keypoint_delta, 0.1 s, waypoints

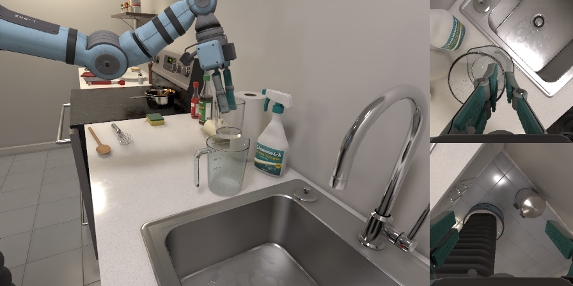R -129 204 -108, 0 100 0, -30 0 -95, 120. L 34 163 589, 28 96 -9, -32 0 -95, 11. Camera 420, 2 41 91, 100 -5 0

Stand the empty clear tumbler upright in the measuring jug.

R499500500 L502530496505499512498499491
